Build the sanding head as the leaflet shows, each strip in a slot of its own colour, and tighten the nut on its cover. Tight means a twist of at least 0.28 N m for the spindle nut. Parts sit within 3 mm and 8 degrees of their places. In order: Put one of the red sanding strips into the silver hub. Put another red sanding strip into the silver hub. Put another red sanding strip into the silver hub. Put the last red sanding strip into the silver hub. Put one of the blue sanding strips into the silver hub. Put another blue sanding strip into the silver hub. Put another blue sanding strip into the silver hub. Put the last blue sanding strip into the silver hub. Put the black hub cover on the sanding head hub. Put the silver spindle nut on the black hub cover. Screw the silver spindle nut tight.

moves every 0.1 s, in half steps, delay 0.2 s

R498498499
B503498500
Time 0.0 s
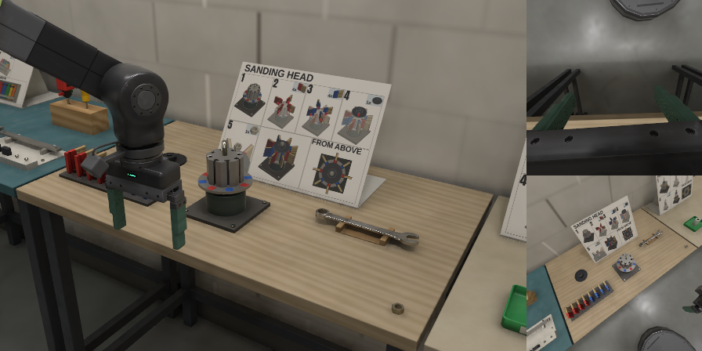C525 R456614436500600500413500549110e393493409

B509494500
B518489500
B528483500
B536478500
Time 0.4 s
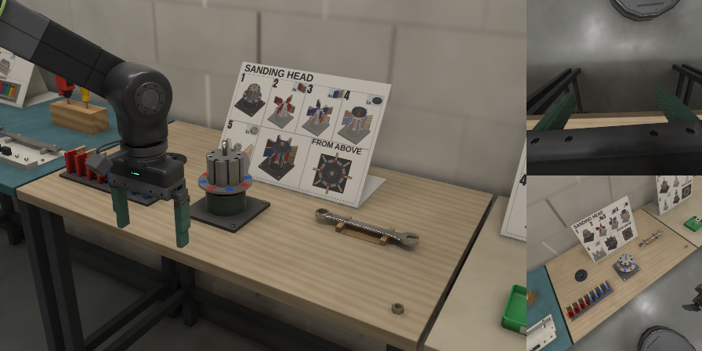C525 R458614437500600500413500549110e394493410

B543473500
B548470500
B552468500
B554466500
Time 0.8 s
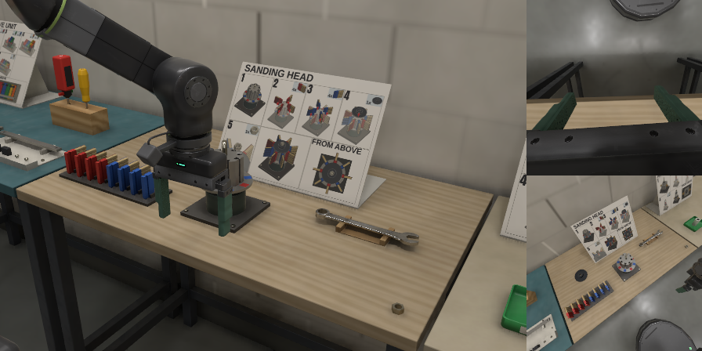C525 R476614447500600500413500549110e410493419

B555465500
B555466500
B553468500
B549470500
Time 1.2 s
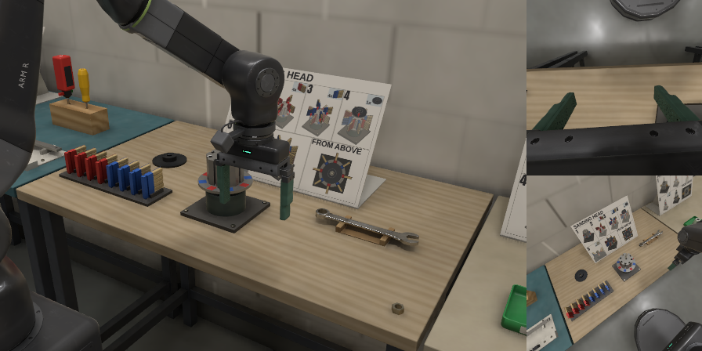C525 R501614461500600500413500549110e434493432

B544473500
B537477500
B530481500
B521486500
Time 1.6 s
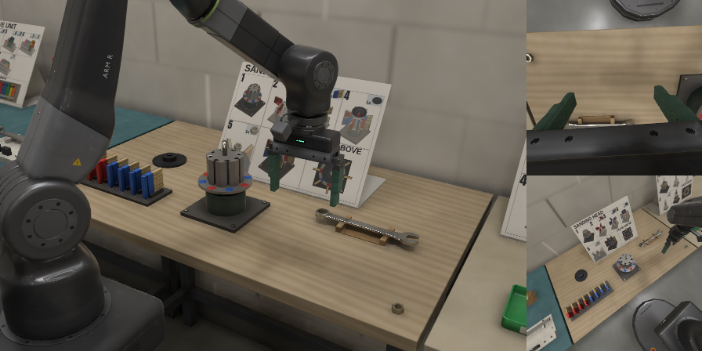C525 R525614474500600500413500549110e461493447

B512492500
hold
R496498499
hold
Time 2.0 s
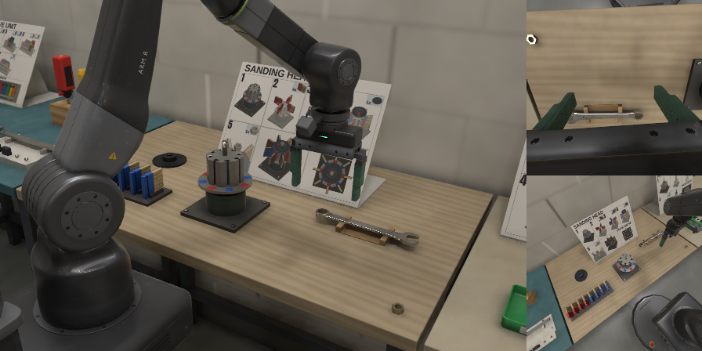C525 R531614477500600500413500549110e467493451

hold
R487492515
R471482531
R455472549
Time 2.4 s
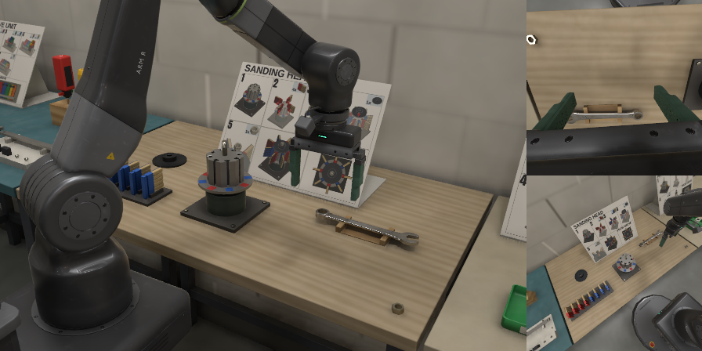C525 R530614477500600500413500549110e467493451

R444466561
R441466569
R440470570
R441478573
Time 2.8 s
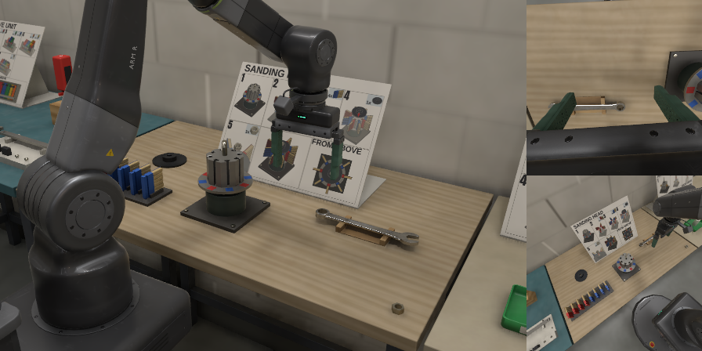C525 R521608489500600500413500549110e460491452

R441486573500502500500
R441494576500504500500
R441500576
R441502576502502501500
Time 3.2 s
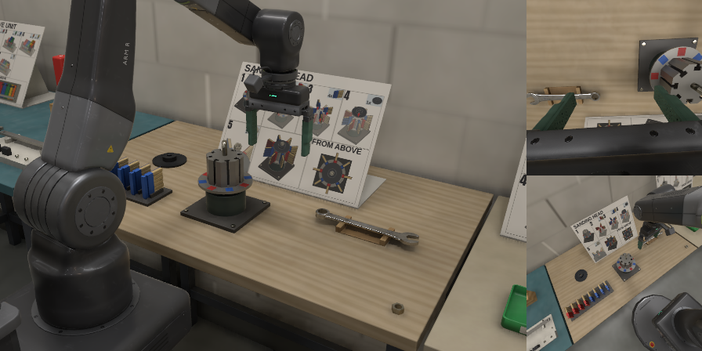C525 R508604506501600499413501550110e453490455

R442500574502504501500
R446498569
R452498561502502501500
R462500547502502501500
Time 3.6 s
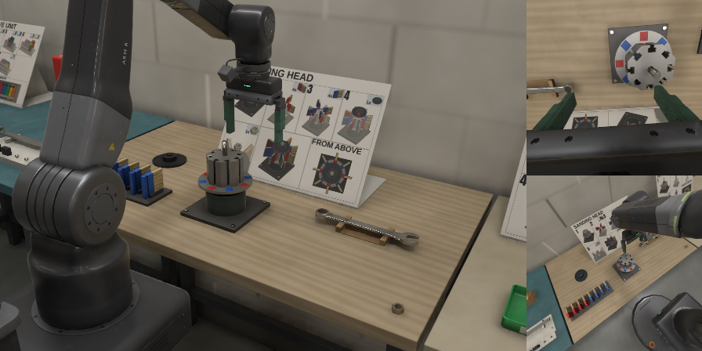C525 R495604523500600499414501552110e450492462

R474500530
R487498515
hold
hold
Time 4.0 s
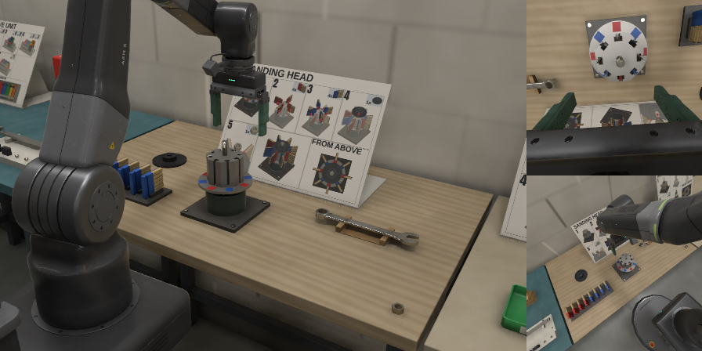C525 R488604533500600500415500553110e447494468

hold
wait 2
R498498496
hold
hold
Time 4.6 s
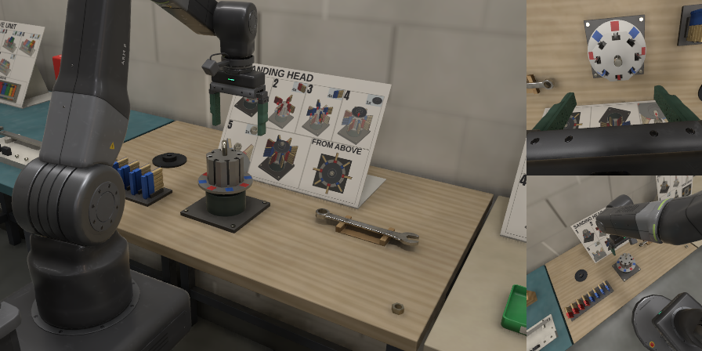C525 R488604533500600500415500553110e447494468

R500498497
hold
R497498498
R480500503
R460502511
R436502518
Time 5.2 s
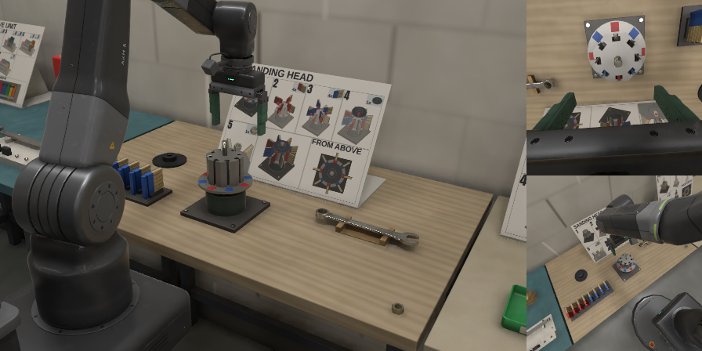C525 R488604533500600500415500553110e447494467

R417502524500500500460
R408502526500500500460
R408504526500500500460
R411504525
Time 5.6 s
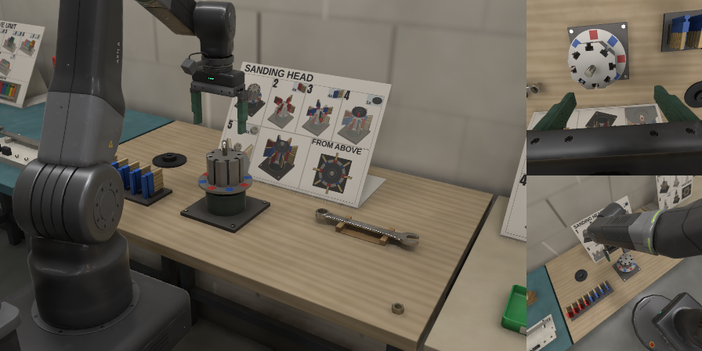C525 R475604537500600500415500553110e442493468

R411504525502500501460
R411504525502500501460
R412506523500500503470
R412512523
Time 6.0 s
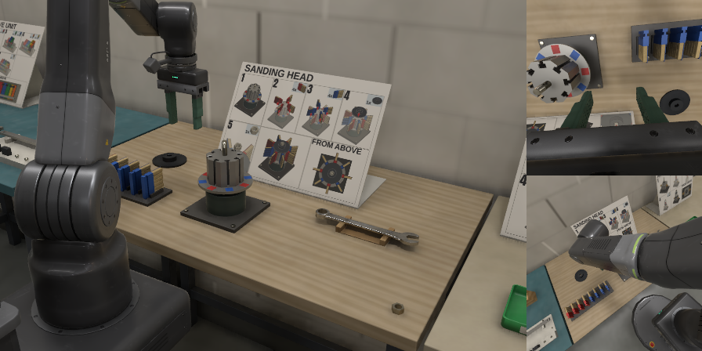C525 R455606544501600500415501553053e434494471

R412518523
R414522525500500500500
R415522523
R415522523
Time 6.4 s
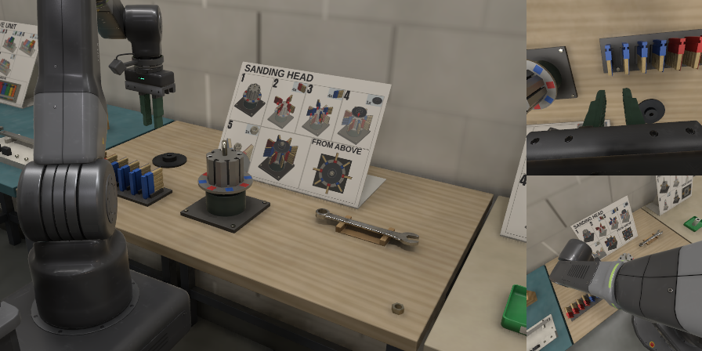C525 R435609550500600500415500553023e426496475

R414522525
R415524523
R422528520
R445542515
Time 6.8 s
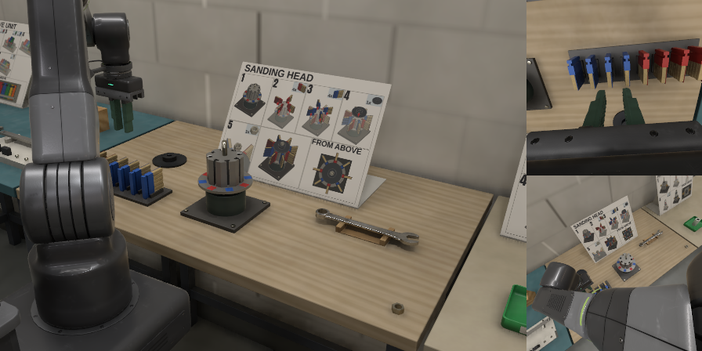C525 R416614556500600499415501553023e417501481

R469554510
R486550502
R497538498
R502520497
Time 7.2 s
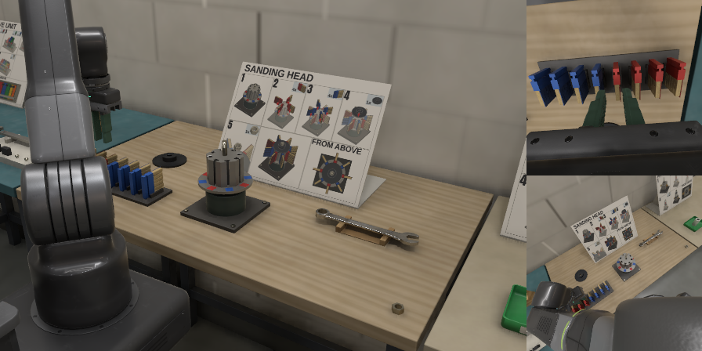C525 R403623560500600499415501553023e410507488

hold
hold
hold
hold
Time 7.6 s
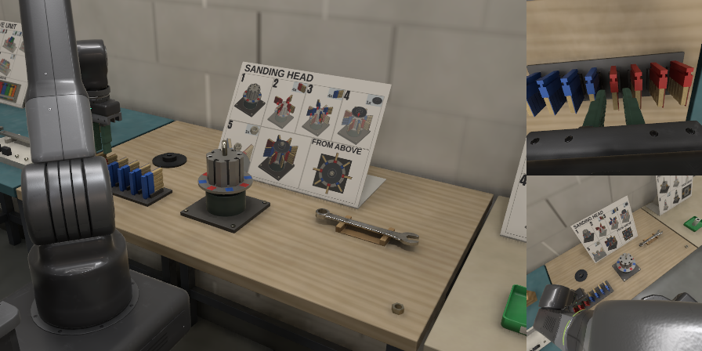C525 R403629560500600499415500553023e409509491

R500508497
R500522497
R501534498
R502542497
R502544497
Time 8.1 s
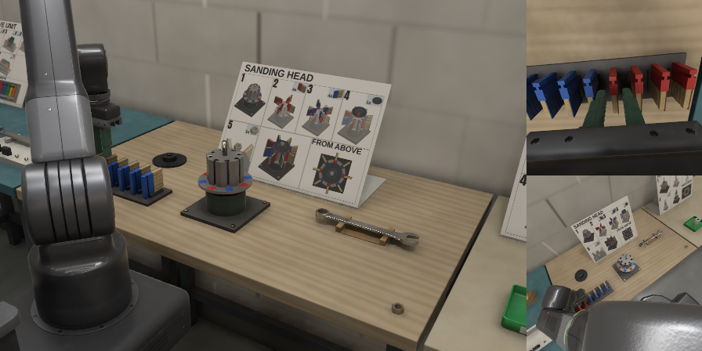C525 R402632560500600500415500553023e409510492

R501540496
R500530497
R500520497
hold
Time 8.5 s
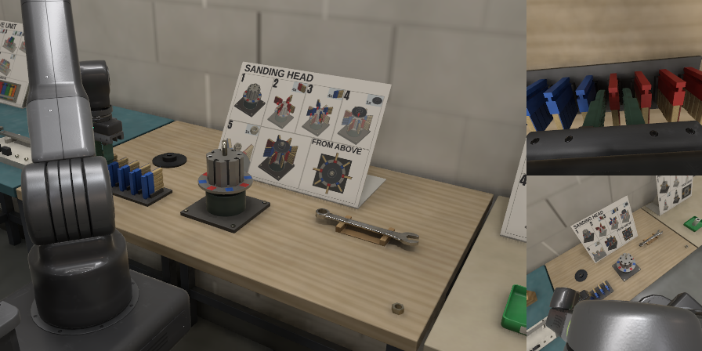C525 R403642560500600499415500553023e407515496

R501500498
R501498498502500501477
hold
R501498498500500500500
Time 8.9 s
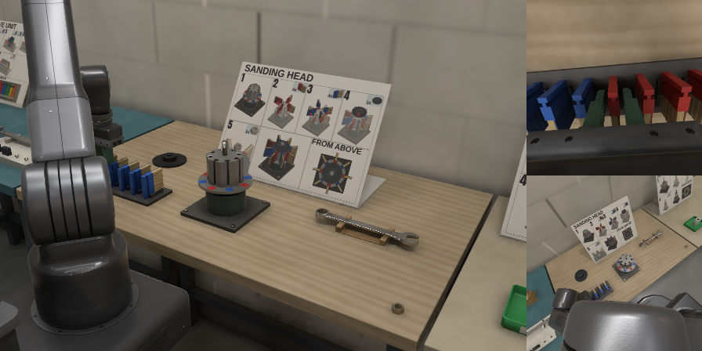C525 R402644560500600500415500553023e407516498

hold
hold
hold
hold
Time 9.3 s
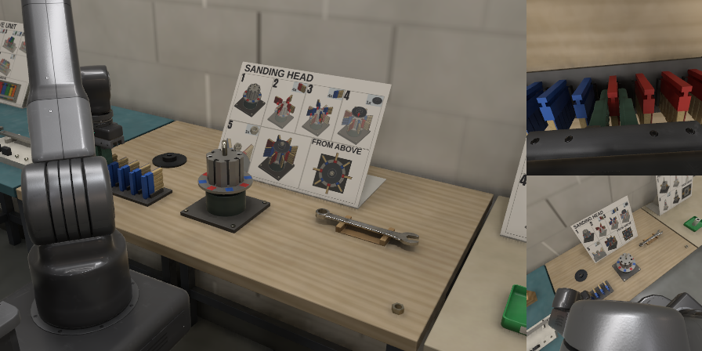C525 R403644560500600500415500553011e407516498

hold
R500476497
R501450498
R502424497
R505410496
R513404495
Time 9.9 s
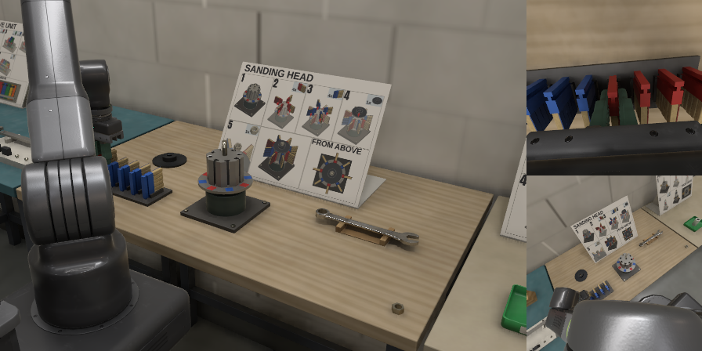C525 R402639560500600500415500553011e408514495

R529410491
R558434485
R582460478
R593476476
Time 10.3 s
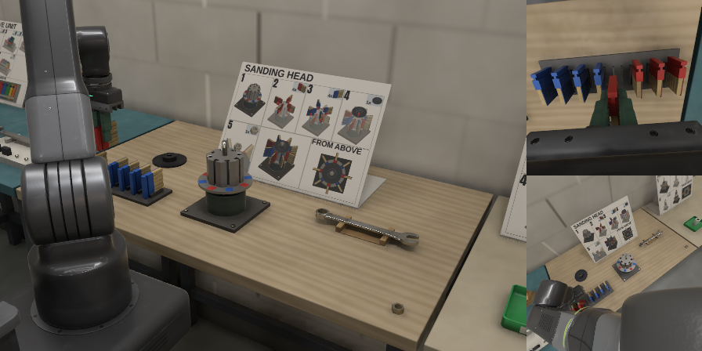C525 R406619559500600500415500553011e412504485

R596482475
R596482472
R596480472
R596482472
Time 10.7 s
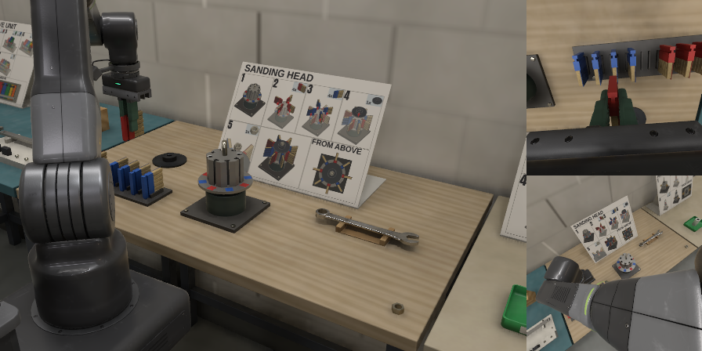C525 R428612554499600500415499553011e424498478

R596482472
R594480471
R594480471
R594482471
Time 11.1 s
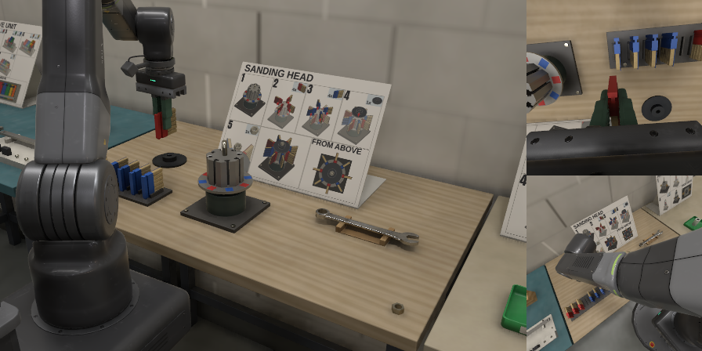C525 R446609548499600500415499553011e431496475

R596484472
R596482472
R595484474
R585494474
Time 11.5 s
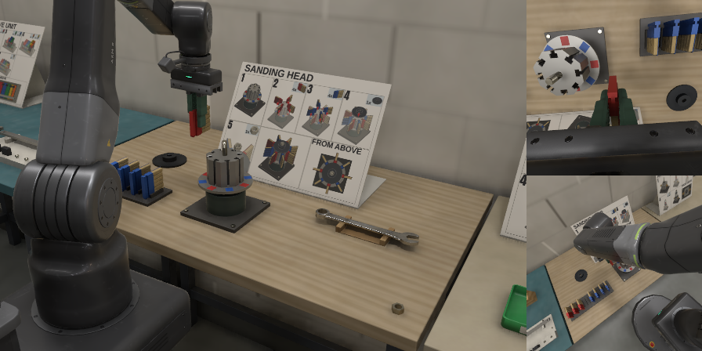C525 R467605542499600500415499553011e439494471

R569508478
R541524487
R513532495
R501522498
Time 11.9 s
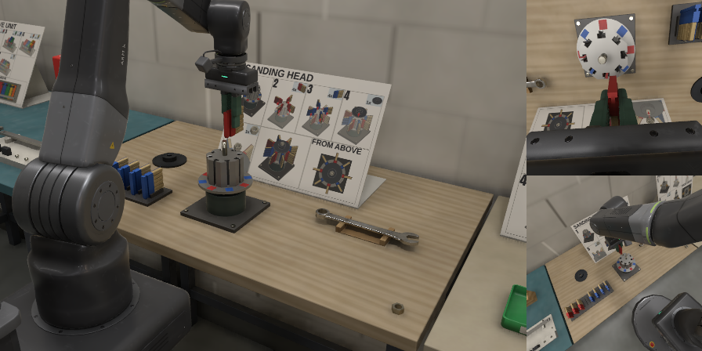C525 R486604537499600500415499553011e447495470

hold
hold
hold
R498500499
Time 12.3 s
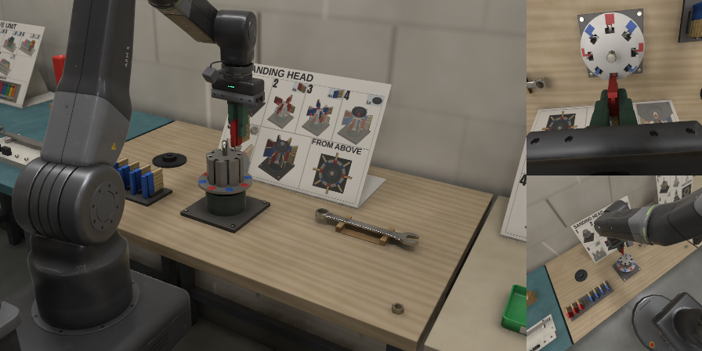C525 R488609536500600500415500553011e448496472

R496502499
R497504498
R498504499
R500506500
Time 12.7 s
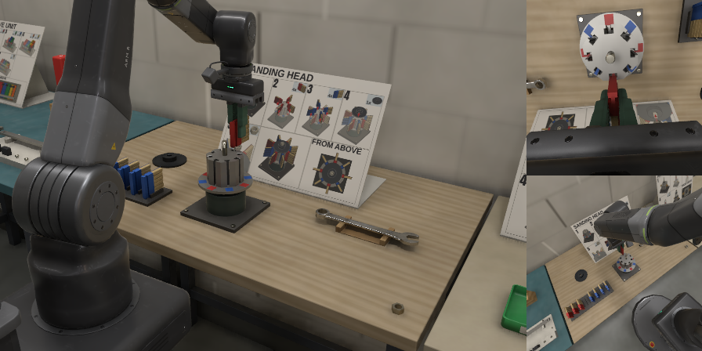C525 R487609536500600500415500553011e448496472

R500508500
R500508497
R500506497
R500508497
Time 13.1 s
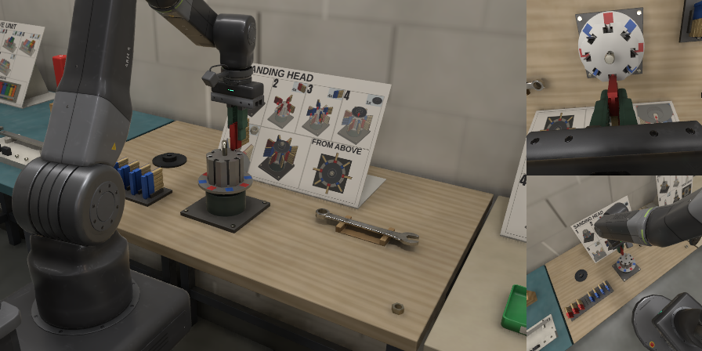C525 R487611537500600500415500553011e448497473

R500510497
R498510499
R498508499
R500510497
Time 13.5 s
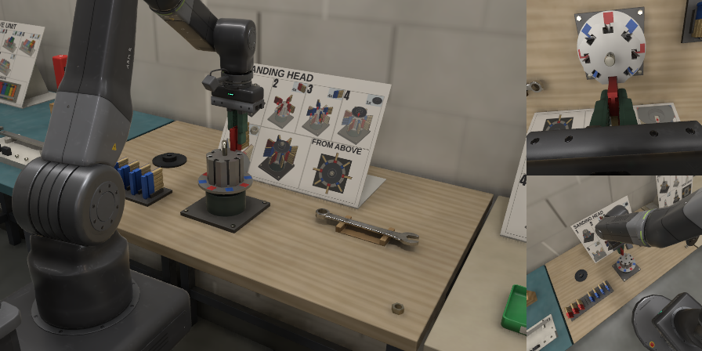C525 R487613537500600500415500553011e449498475

R500510497
R498510499
R498510499
R500510497
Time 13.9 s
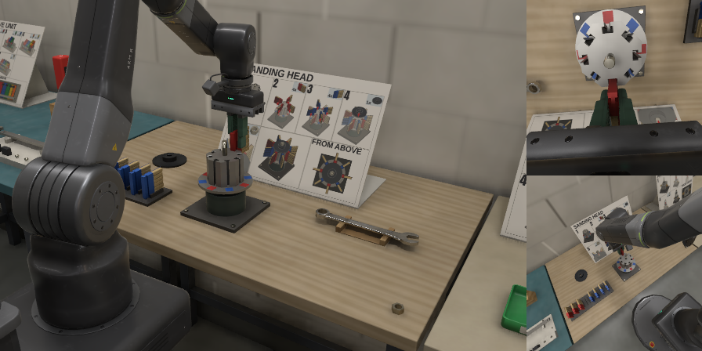C525 R487616537500600500415500553011e449498476

R500510497
R500508497
R500508500
R500510500
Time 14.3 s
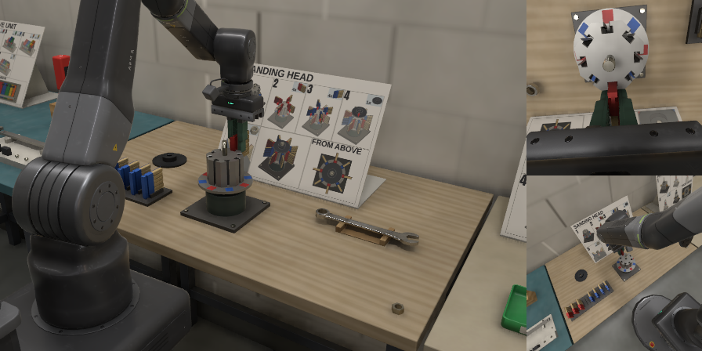C525 R487618536500600500415500553011e450499477

R498510499
R500510497
R500510497
R498510499
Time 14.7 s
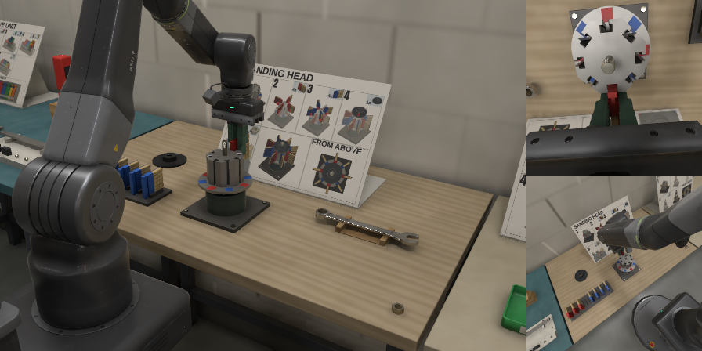C525 R487621537500600500415500553011e450500478

R498510499
R498510499
R500508497
R500508497
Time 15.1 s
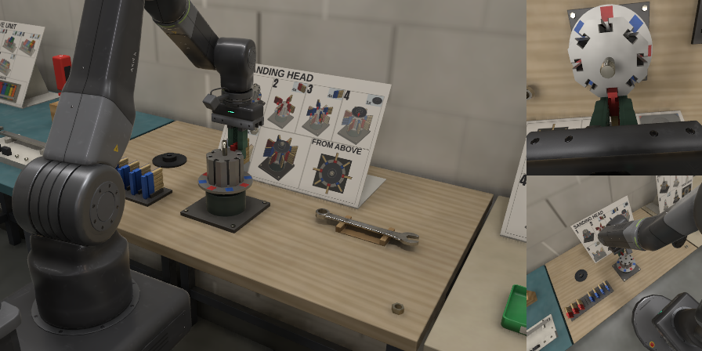C525 R487623537500600500415500553011e451501480

R500506497
R500506500
R500504500
R500504497
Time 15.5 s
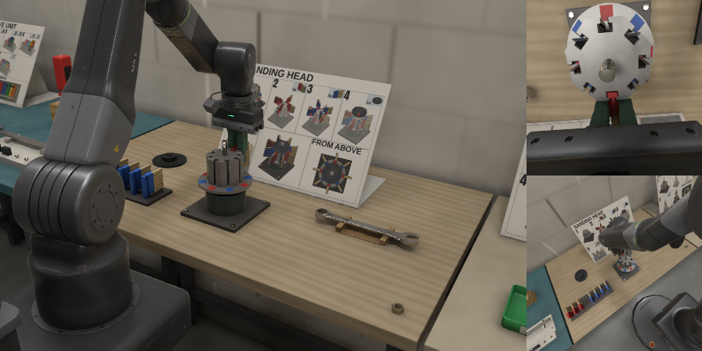C525 R487625536500600500415500553011e451502481

R500504497
hold
R498504499
hold
R500498497
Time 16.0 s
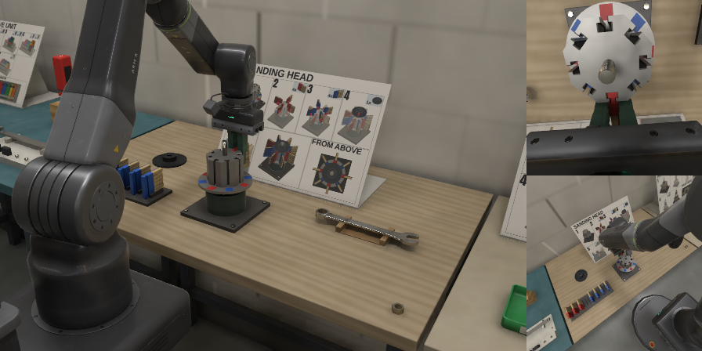C525 R487626537500600500415500553011e451502482

hold
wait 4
R500498500500500500514
R500500500500500500512
hold
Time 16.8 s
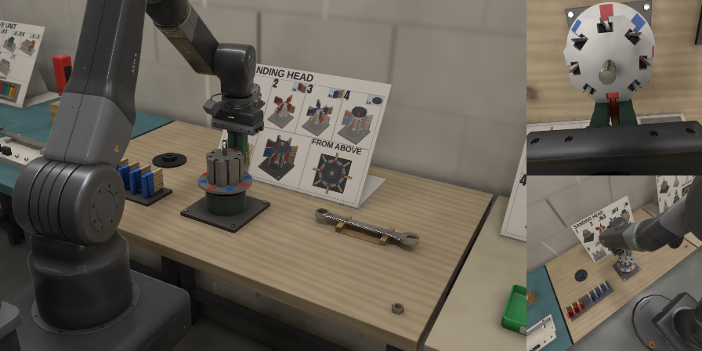C525 R487626536500600500415500553011e451502481

hold
hold
R500498497
hold
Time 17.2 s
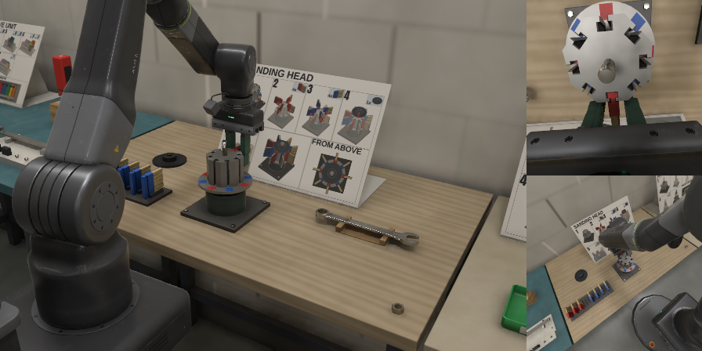C525 R488626537500600500415500553023e451502482

hold
R498478499
R498456499
R500430497
R498414499
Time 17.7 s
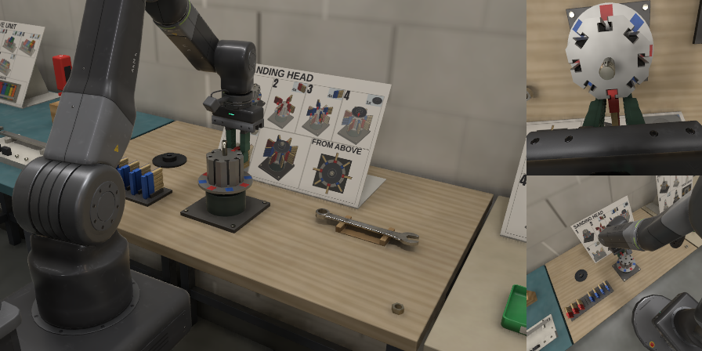C525 R487623537500600500415500553023e451501481

R486410502
R470420508
R444452514
R420484519
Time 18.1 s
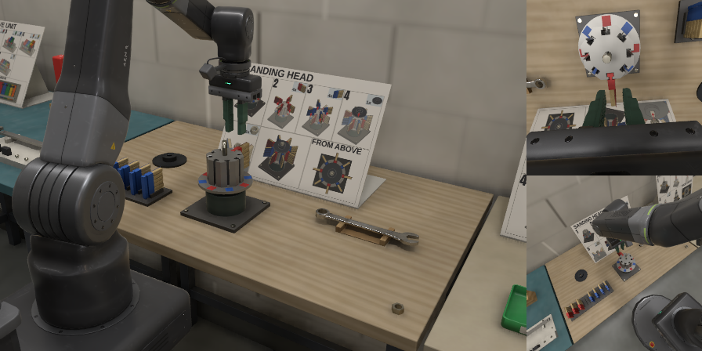C525 R484603538500600500415500553023e446495470

R409500524
R408506526
R411506525
R412506523
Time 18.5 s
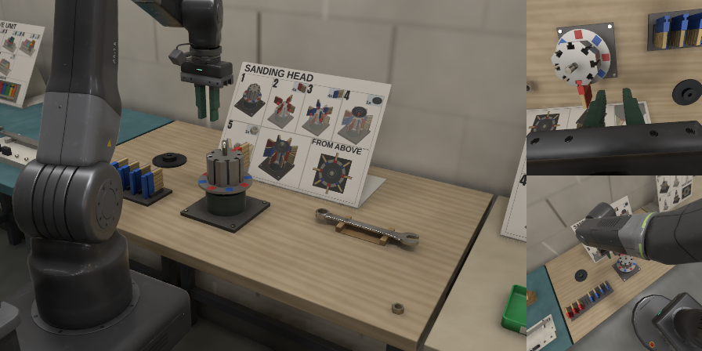C525 R468601542500600499415500553023e440494469

R411506522
R411508522
R412512523
R414520525
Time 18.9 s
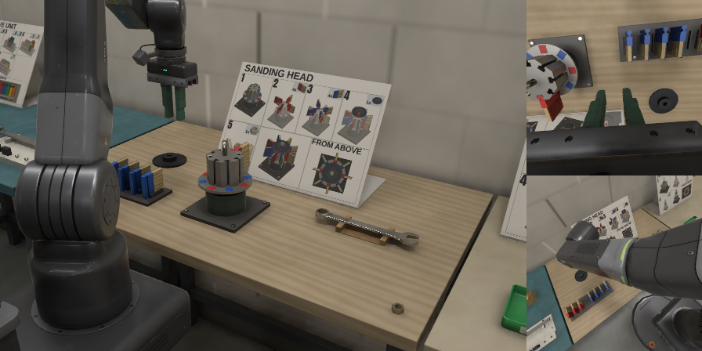C525 R448603548500600499415501553023e433495472

R414528525
R415530523
R418532522
R418534522
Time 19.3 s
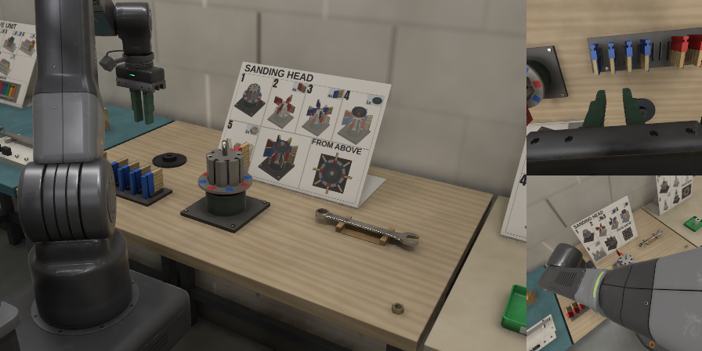C525 R429608555500600499415501553023e425498477

R417532524
R416532521
R419534521
R424538520
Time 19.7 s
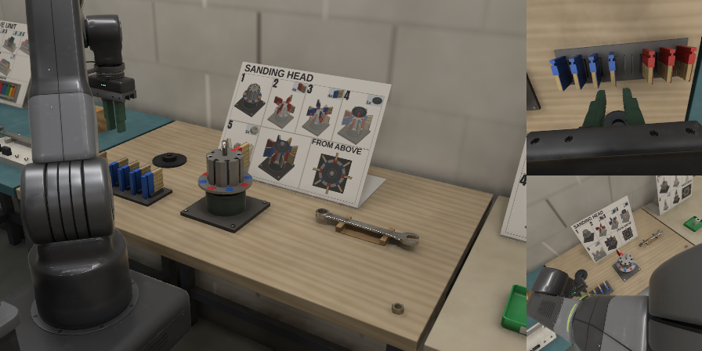C525 R410616561500600499415501553023e416503484

R442556515
R464574509
R483578503
R497572498
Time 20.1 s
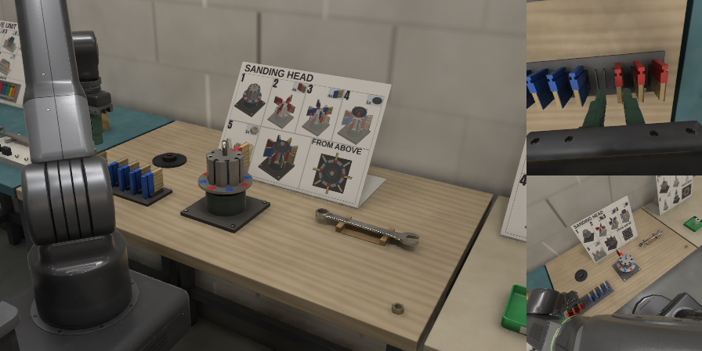C525 R396627565500600499415501553023e407511492

R501558496
R502540497
R500518497
R500504497
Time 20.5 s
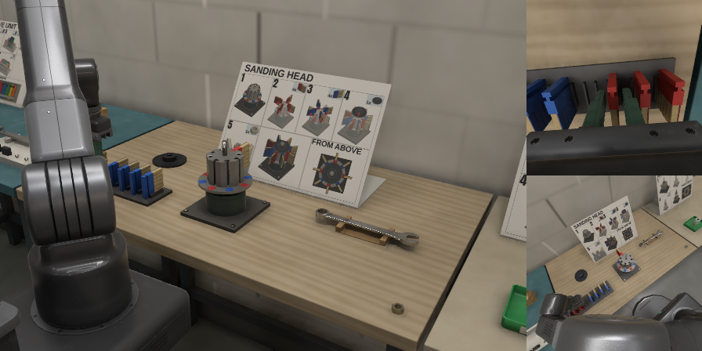C525 R394642565500600499415500553023e403519499

hold
R502498497500500500477
hold
R501498498
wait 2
